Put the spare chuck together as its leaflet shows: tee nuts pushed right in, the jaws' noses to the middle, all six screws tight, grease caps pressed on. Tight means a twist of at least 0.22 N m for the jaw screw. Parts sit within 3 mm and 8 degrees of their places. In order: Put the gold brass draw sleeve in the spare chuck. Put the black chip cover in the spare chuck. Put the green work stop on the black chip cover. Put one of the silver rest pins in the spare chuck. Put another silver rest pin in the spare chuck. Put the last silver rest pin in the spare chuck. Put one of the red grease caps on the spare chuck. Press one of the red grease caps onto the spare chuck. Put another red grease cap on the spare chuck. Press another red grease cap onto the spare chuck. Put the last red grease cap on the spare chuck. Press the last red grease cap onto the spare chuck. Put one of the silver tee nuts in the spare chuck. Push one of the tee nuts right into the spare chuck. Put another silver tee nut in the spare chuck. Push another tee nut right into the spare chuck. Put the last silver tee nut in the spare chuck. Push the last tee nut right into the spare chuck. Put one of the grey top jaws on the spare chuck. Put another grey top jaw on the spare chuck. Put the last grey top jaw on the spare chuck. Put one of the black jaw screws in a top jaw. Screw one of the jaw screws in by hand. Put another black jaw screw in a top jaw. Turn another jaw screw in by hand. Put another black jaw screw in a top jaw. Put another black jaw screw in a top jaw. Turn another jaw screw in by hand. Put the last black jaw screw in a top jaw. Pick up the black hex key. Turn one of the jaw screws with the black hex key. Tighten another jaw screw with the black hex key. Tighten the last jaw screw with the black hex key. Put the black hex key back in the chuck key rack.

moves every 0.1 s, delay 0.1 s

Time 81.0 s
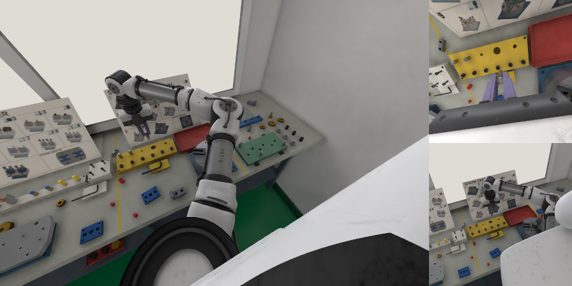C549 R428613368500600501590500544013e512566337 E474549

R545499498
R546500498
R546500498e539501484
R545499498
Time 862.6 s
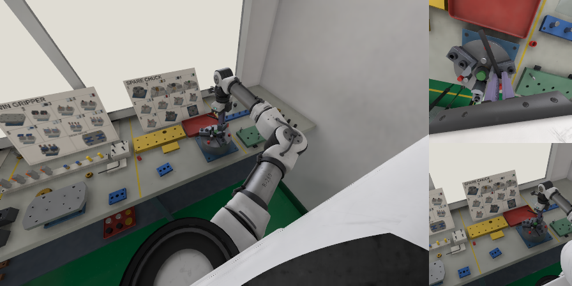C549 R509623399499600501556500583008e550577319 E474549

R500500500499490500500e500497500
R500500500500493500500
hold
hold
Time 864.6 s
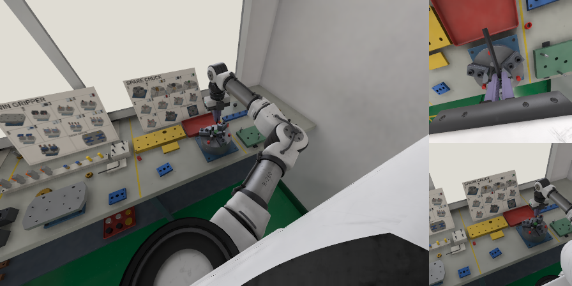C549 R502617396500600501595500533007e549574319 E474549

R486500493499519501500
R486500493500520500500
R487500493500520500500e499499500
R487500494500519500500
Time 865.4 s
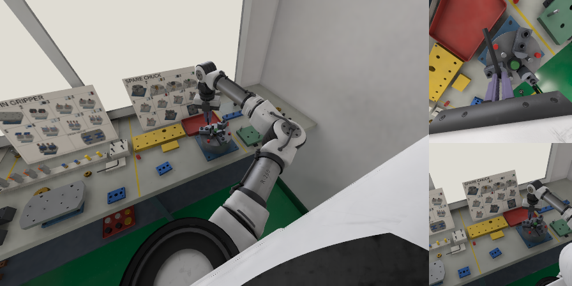C549 R492615391500600501597500476007e547572321 E474549

R495503498500519500500e500499500
R497504499500520500500
R499507499500520500500
R500510499500518500500
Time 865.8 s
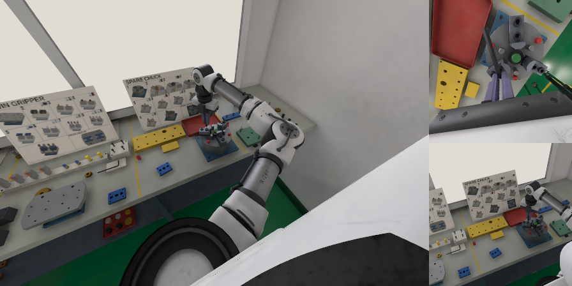C549 R490618390500600501586500449007e547574321 E474549

R500507500500511500500
R500502500
hold
hold
R500503500500498500500
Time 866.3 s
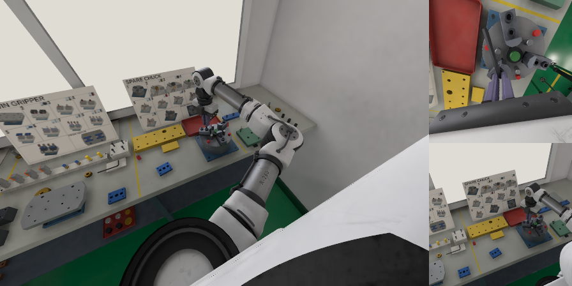C549 R490619390501600500581500441007e547575321 E474549

R500504500500497500500
R500504500
R500502500
R500503500500503500500
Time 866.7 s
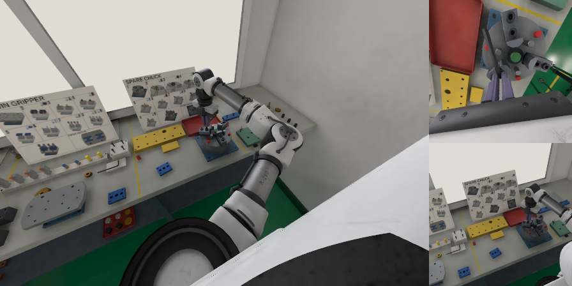C549 R490620390500600500582500443007e547576321 E474549

R500503500500507500500
R500504500500508500500
R500502500500507500500
R500500500500505500500
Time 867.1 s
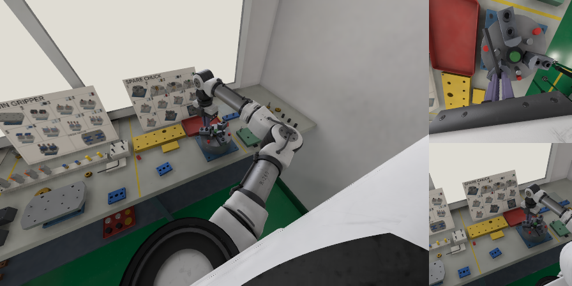C549 R490621390501600500577500436007e547577321 E474549

hold
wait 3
R500499500
R500497500
hold
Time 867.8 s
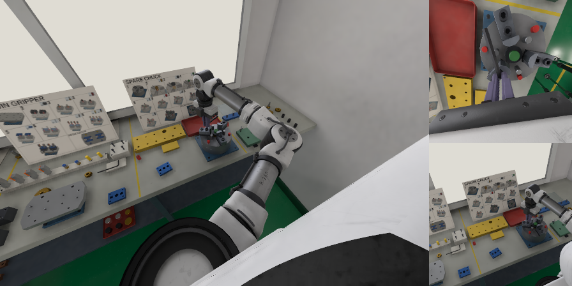C549 R491621390501600500575500434007e547577321 E474549

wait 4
R500500500
hold
hold
R500500500500504500500
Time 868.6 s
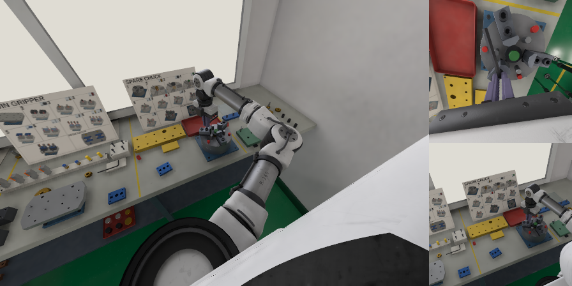C549 R490621390501600500575500434007e547577321 E474549

R500500500500507500500
R500500500500509500500
R500500500501510501500
R500500500501508501500
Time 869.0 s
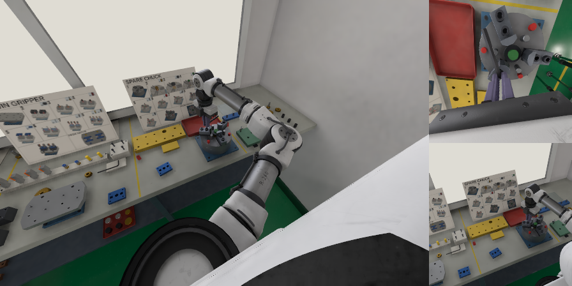C549 R491621390501600500569500427007e547577321 E474549

hold
hold
R500500500500505500500
R500500500500508500500
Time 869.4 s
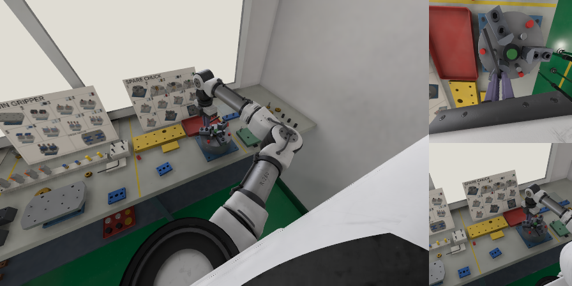C549 R491621390500600501565500424007e547577321 E474549

R500500500500509500500
R500500500500509501500
R500500500500507501500
hold
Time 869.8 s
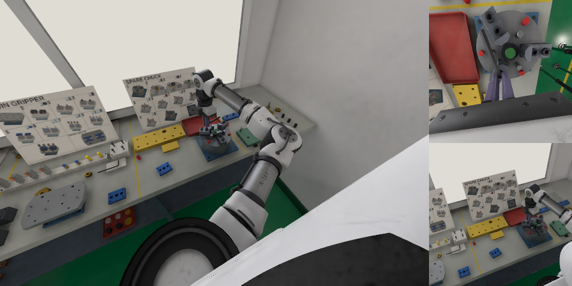C549 R491621390501600500556500417008e547577321 E474549

hold
R500500501501497501500
R500500501501492501500
R500500501501489501500
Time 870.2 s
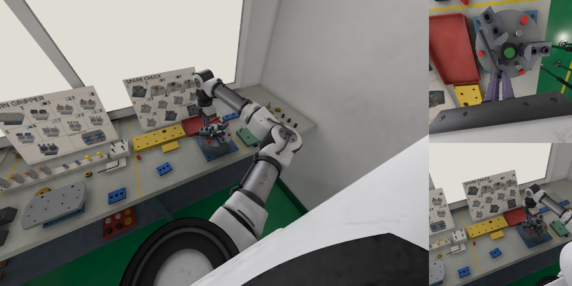C549 R491621390500600500559500419008e547578321 E474549

R500500501501489500500
R500500501500493500500
hold
hold
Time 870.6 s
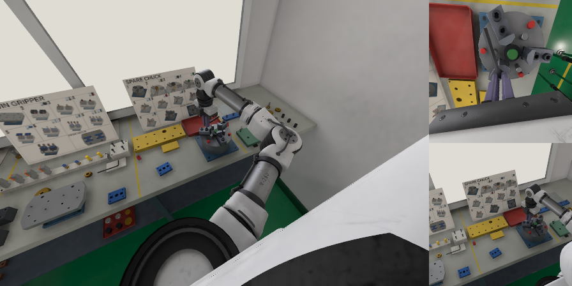C549 R491621390500600500568501427007e547578321 E474549

R500499500
R500497500
R500494501
R500491501
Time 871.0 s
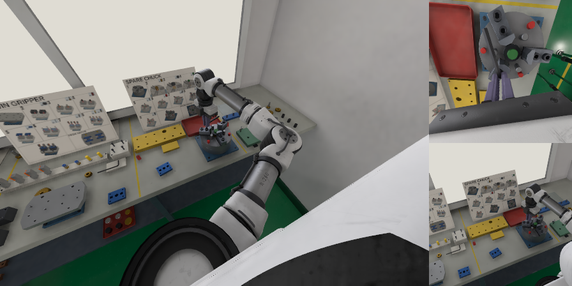C549 R491620390500600501568501427007e547578321 E474549

R500489500500502500500
R500489499500504499500
R504493496500505499500
R509497492500505500500
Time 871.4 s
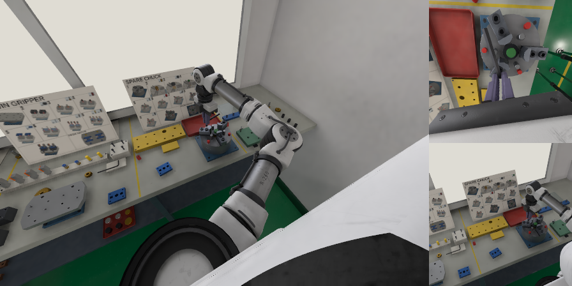C549 R491616389500600501564500424007e547576321 E474549

R516499486500506500500
R522499482500506500500
R526500478500506500500e527477474
R527500476499506500500
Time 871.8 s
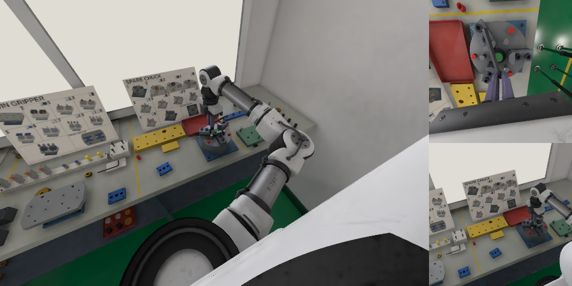C549 R499616382500600501558501418007e556574313 E474549

R527499475499507500500
R524500478499506501500e520500476
R519502484500506500500
R512504489500506500500
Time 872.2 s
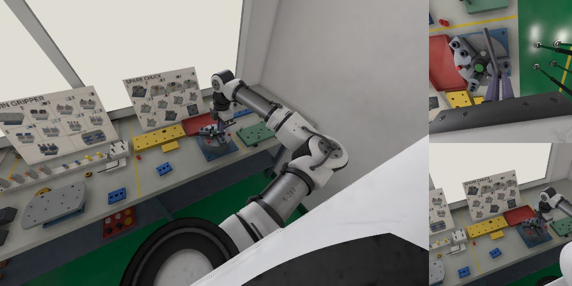C549 R509615373500600501550501413007e564571303 E474549

R506507494500506500500
R502510498499506500500
hold
R500503501500501499500
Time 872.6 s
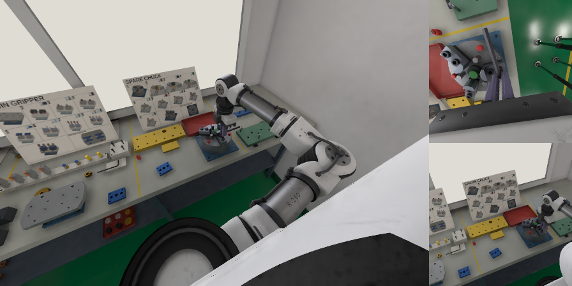C549 R511618371500600500543500410007e566573301 E474549

hold
R500500500
hold
R500501500500499500500
R500502500500498500500
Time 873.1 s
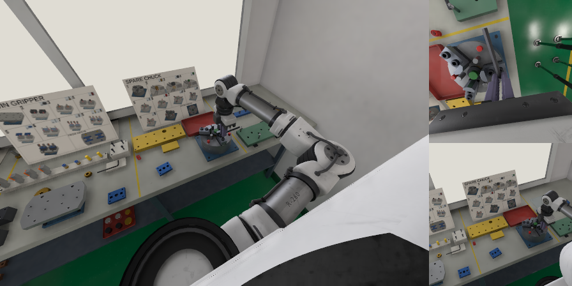C549 R511619372501600500544500410007e566572301 E474549

R500503500
R500503500500500500500
R500502500500503500500
R500501500500506500500
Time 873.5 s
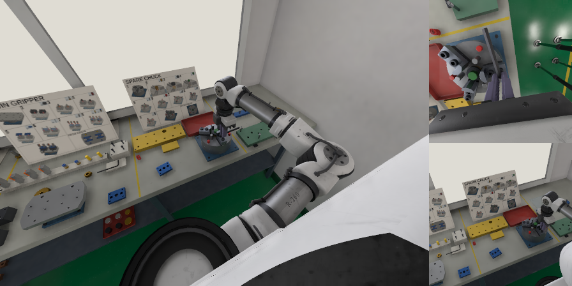C549 R511620372501600500543500410007e566573301 E474549

R500501500500506500500
R500502500500505500500
hold
hold
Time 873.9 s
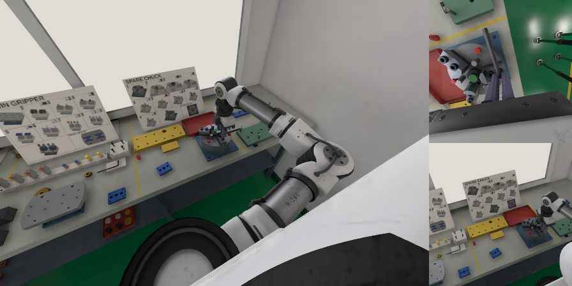C549 R511620371501600500537500407007e566574301 E474549

hold
R500500500
R500501500
hold
R500501500
hold
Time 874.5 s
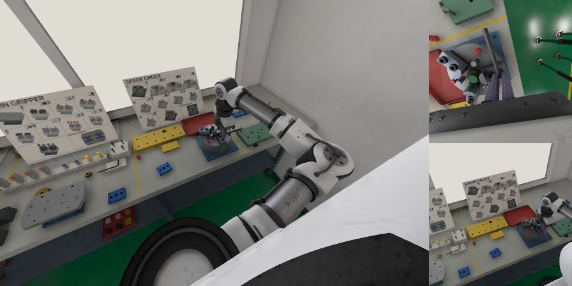C549 R511621371501600500537500407007e566574301 E474549

hold
R500500500500504500500
R500500500500508500500
R500500500500509500500
R500500500500509500500
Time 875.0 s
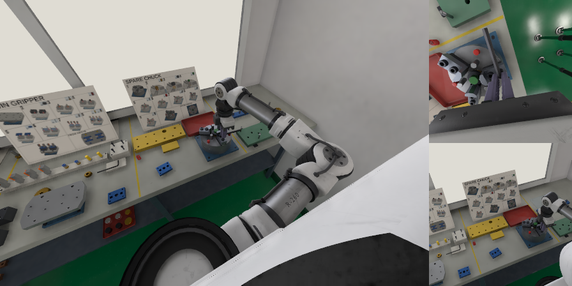C549 R511621371501600500529500404007e566574301 E474549

Re501497499
hold
R500500500501502501500
hold
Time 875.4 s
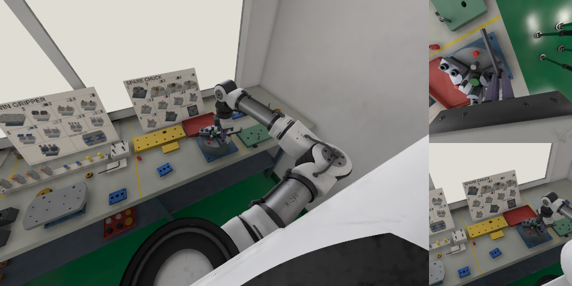C549 R511623371501600500525500403008e566575301 E474549

R500497500
R500497500500496500500
R500497500500490500500
R500498500501487500500
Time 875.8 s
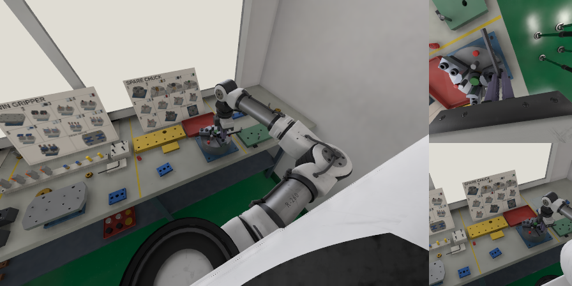C549 R511622371501600500531500405008e566575301 E474549

R500500500501488500500
R500502500500493500500
hold
hold
